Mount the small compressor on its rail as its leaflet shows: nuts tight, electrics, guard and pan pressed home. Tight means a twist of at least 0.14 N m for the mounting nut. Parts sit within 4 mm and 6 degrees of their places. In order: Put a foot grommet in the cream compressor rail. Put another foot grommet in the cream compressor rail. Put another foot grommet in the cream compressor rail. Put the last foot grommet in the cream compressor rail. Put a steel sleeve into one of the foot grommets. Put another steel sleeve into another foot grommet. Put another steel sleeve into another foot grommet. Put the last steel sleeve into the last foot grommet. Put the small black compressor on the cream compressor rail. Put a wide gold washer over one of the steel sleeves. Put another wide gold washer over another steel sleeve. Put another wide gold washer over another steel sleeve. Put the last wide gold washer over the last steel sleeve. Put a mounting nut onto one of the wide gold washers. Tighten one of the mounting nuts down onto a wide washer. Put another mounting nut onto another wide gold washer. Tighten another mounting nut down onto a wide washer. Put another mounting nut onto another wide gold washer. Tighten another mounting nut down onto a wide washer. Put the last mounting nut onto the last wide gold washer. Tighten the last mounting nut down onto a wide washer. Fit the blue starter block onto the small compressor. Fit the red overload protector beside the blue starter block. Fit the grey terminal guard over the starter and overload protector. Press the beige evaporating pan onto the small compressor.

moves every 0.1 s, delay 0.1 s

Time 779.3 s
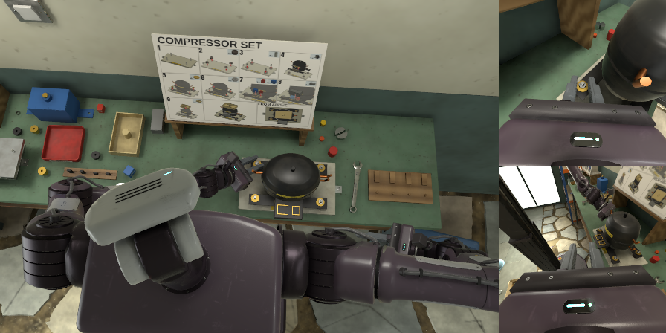C571 R565768294411540523525500597024e602659257 L506817364567553552561499421021e396741310

L499499499500489500500
L499499499500494500500
L498500500
hold
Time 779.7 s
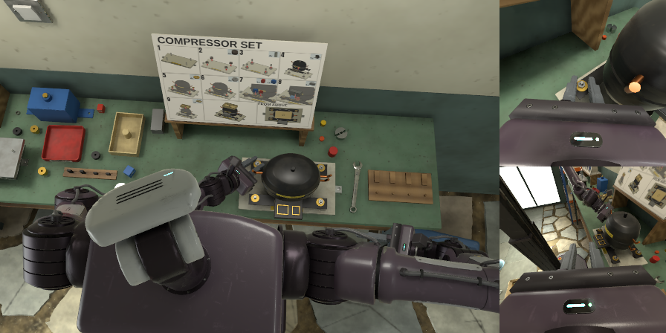C571 R565768294411540523525500597024e602659257 L506817364561553559569499428021e398743307

L499499499500500500479
hold
hold
hold
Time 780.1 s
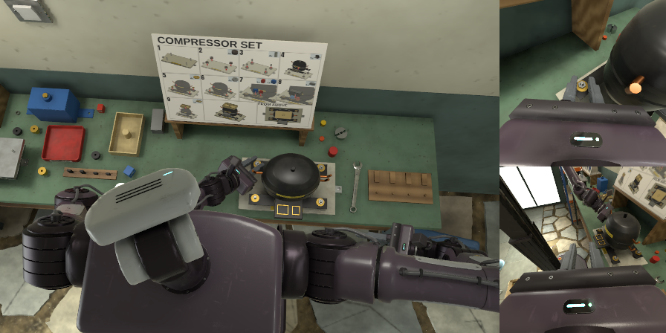C571 R565768294411540523525500597024e602659257 L506817364561553558569499428021e398743307

hold
hold
L500500498500501500500
L500500498500505500500
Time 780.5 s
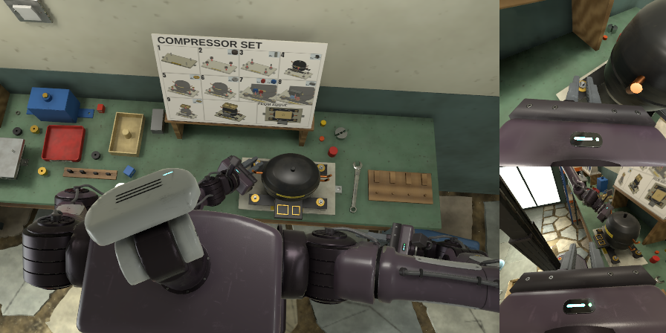C571 R565768294411540523525500597024e602659257 L506817364561553559569500428013e398743307

L500500498500509500500
L500499498500513499500
L500500498500516499500
L500500498500516500500
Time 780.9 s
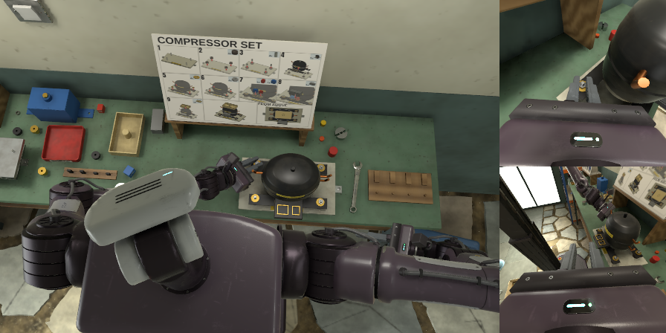C571 R565768294411540523525500597024e602659257 L506817364572553546554499416012e395739312

L500500498500516500500
L500500497500516500500
L500500497500516500500
L500500497500516500500
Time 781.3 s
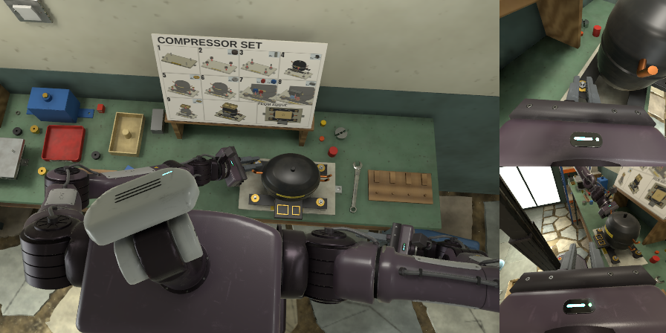C571 R565768294411540523525500597024e602659257 L507817363581552526531499405012e395734319

L500500497500516500500
L500500497500516500500
L500500497500516500500
L500500497500513500500
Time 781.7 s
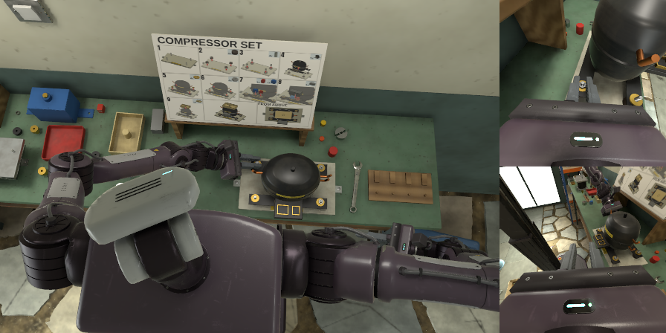C571 R565768294411540523525500597024e602659257 L507817363585552505506499400012e399730326

L500499498500510501500
L500499498500506500500
hold
hold
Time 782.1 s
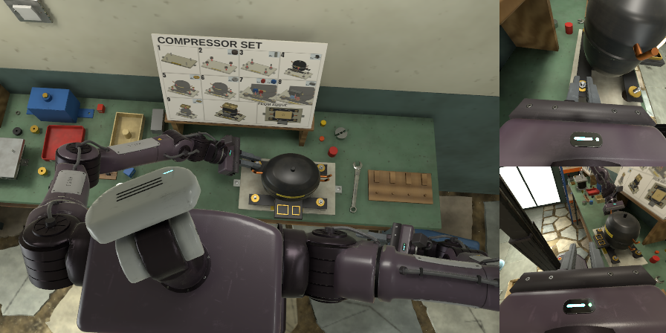C571 R565768294411540523525500597024e602659257 L507817362585553497497499400012e402728328

L500499498500500500514
L500499498500500500509
hold
hold
L499499500501499500500
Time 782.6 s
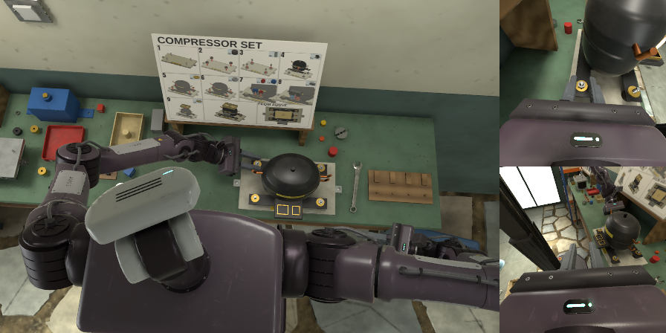C571 R565768294411540523525500597024e602659257 L507817362585553496496499400026e402728328

L499499501501495500500
L499499501500491500500
L499499500500487500500
L499499501500484500500
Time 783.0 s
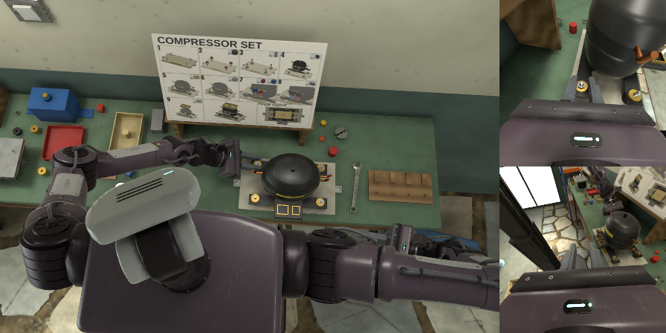C571 R565768294411540523525500597024e602659257 L507817363585553505506500400021e400729327

L498499500500484500500
L499499500501484499500
L499499500500483499500
L499499500500483500500
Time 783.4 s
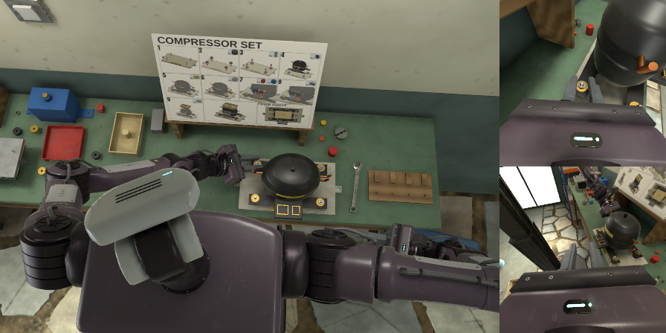C571 R565768294411540523525500597024e602659257 L507817363580553528534499406021e395735318

L499499501501484500500
L499500500500484500500
L499499500500483500500
L498499500500484500500e508513482
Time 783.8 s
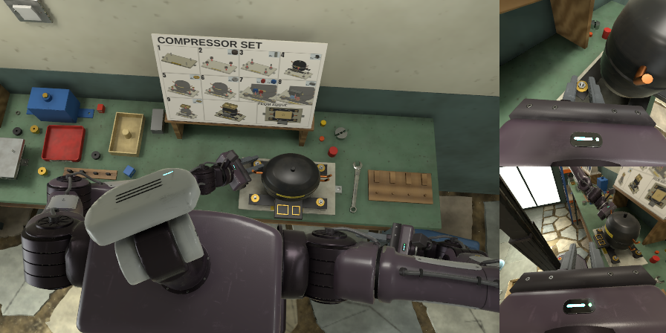C571 R565768294411540523525500597024e602659257 L507817364570553548557499418021e396740311

L498500499500486500500e508512484
L498500499500489500500
L499499499500494500500
hold
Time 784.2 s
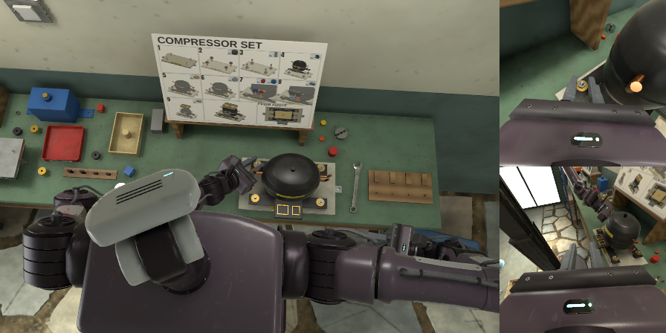C571 R565768294411540523525500597024e602659257 L506817363562553558569499428021e398743307

hold
L499499500501500500479
hold
hold
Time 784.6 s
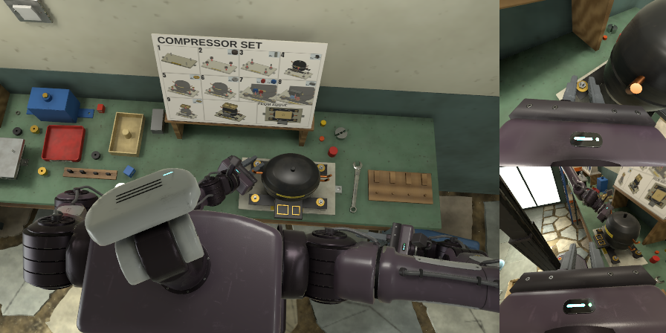C571 R565768294411540523525500597024e602659257 L506817364561553559570500428021e398744306

hold
hold
hold
hold
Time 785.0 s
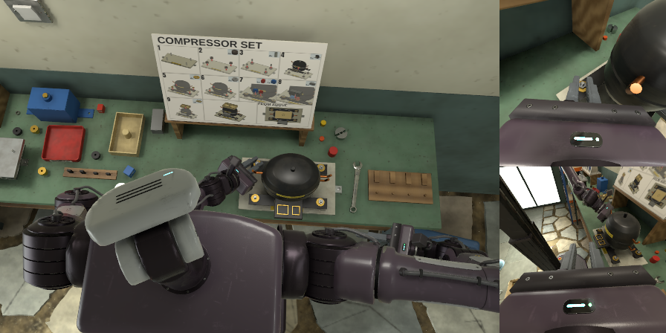C571 R565768294411540523525500597024e602659257 L506817364561553559570500428012e398744306

L500500498500505500500
L500500498500510500500
L500500498500513499500
L500500498500515500500
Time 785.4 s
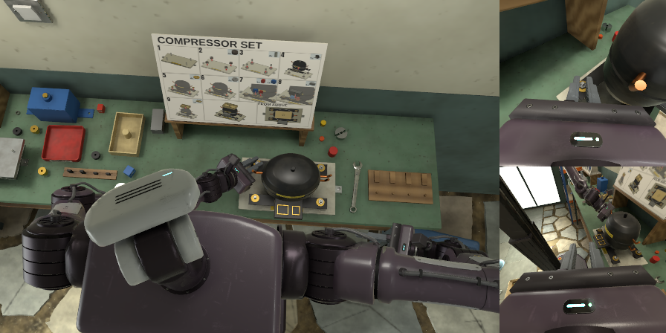C571 R565768294411540523525500597024e602659257 L506817364569552551560500420012e396741309

L500500497500516500500
L500500497500516500500
L500500497500516500500
L500500497500516500500
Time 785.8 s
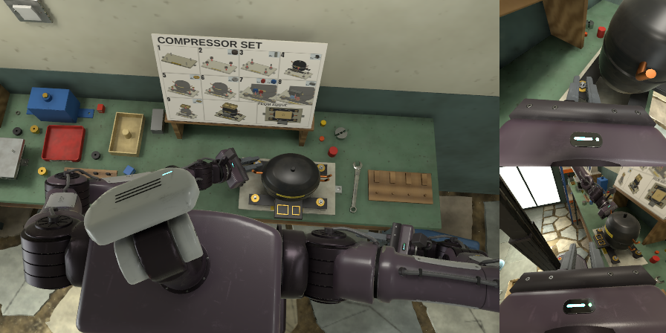C571 R565768294411540523525500597024e602659257 L507817363579552532538500407012e394736316

L500500497500516501500
L500500497500516501500
L500500497500516500500
L500500497500516500500
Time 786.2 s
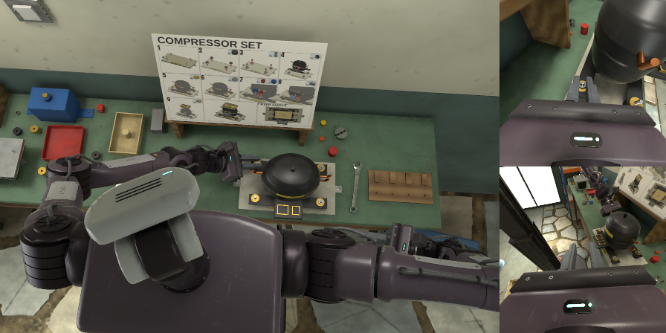C571 R565768294411540523525500597024e602659257 L507817363584552511513500401012e397732323

L500500497500514500500
L500500497500511500500
hold
hold
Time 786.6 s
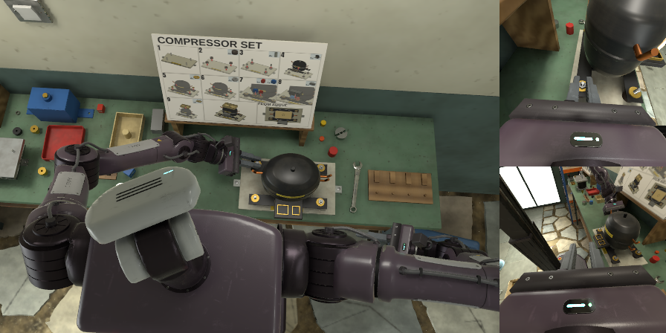C571 R565768294411540523525500597024e602659257 L507817362585552497497500400012e401729328

L500499498500500500500
hold
L500499498500500500514
L500499498500500500509
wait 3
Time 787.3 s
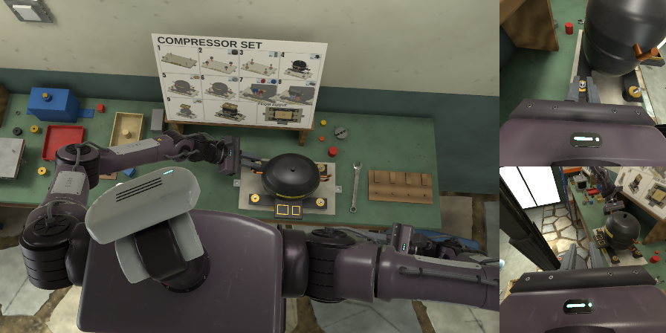C571 R565768294411540523525500597024e602659257 L507817362585552497497500400019e402729328

hold
L499499501
hold
hold
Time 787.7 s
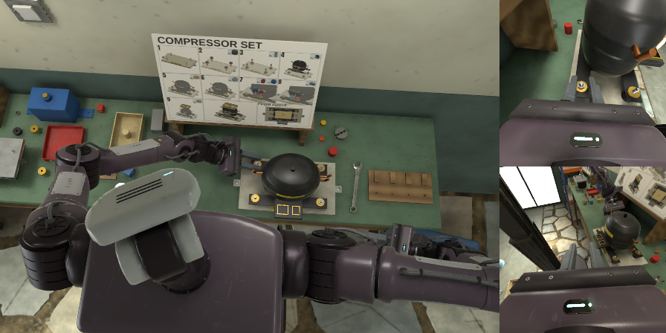C571 R565768294411540523525500597024e602659257 L507817362585553497497499400021e402729328

L499499499500496500500
L499499499500491500500
L499500500500487500500
L499499500500484500500
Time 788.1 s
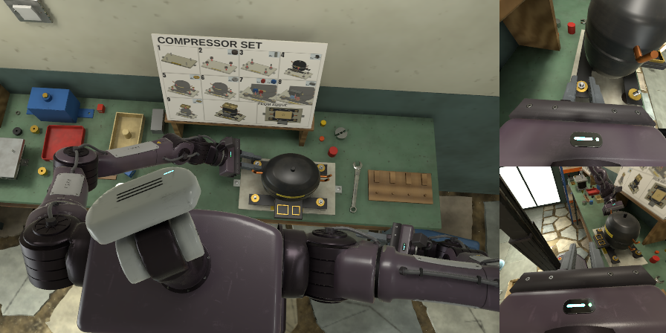C571 R565768294411540523525500597024e602659257 L507817362585553505506499400021e398731325

L499499500501483500500
L499499501501484500500
L498499501500484500500
L499499501500483500500
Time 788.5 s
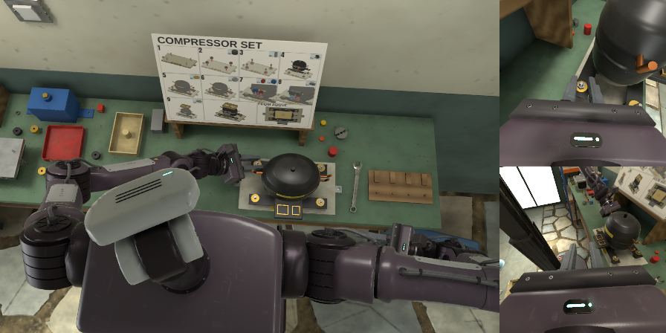C571 R565768294411540523525500597024e602659257 L507817363581553526531500405021e395735318

L499500500500483500500
L499499500500484499500
L499499499501484499500
L498499500501484500500
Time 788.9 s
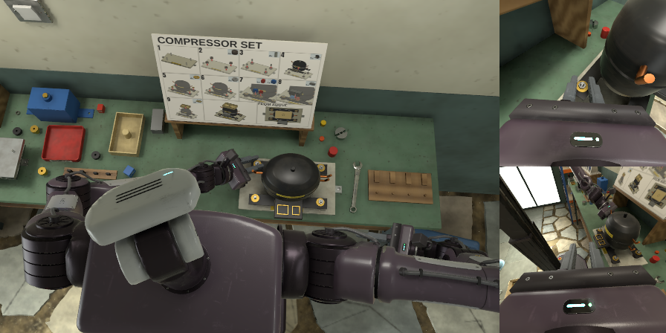C571 R565768294411540523525500597024e602659257 L507817363573553543551499414021e395739312

L498499500500486500500
L498499500500489500500
L499500499500494500500
L499500499500498500500
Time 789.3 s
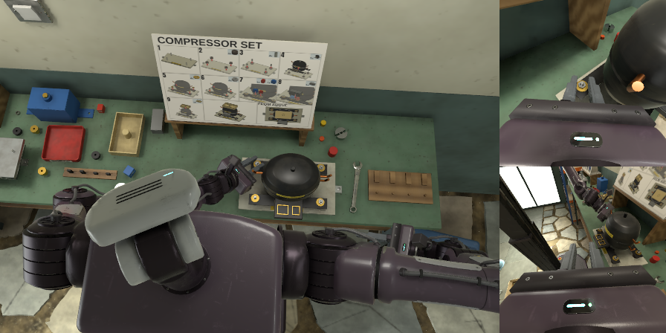C571 R565768294411540523525500597024e602659257 L506817364562553558569499427021e398744306

hold
L499499499500500500479
hold
hold
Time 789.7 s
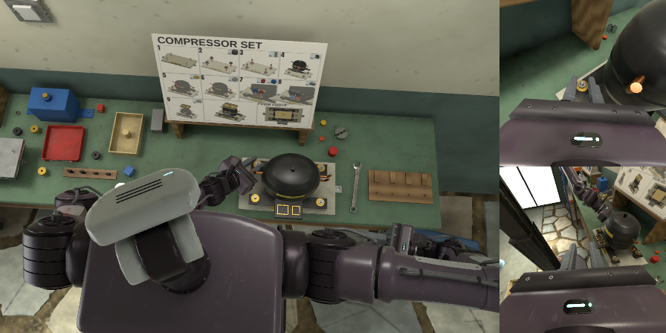C571 R565768294411540523525500597024e602659257 L506817364561553559569499428018e398744306

L499499499
hold
hold
hold
L500499498500505500500
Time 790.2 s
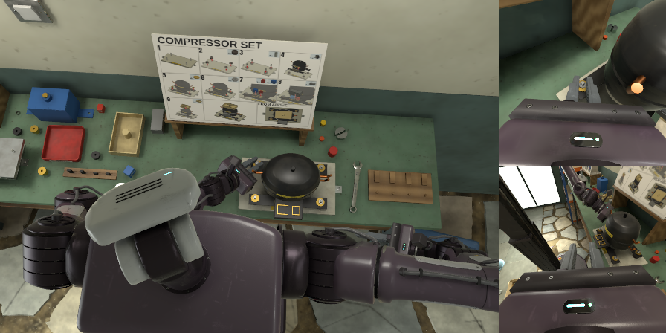C571 R565768294411540523525500597024e602659257 L506817364561553559570499428013e398744306

L500499498500510500500
L500499498500513499500
L500499498500515499500
L501499498500516500500
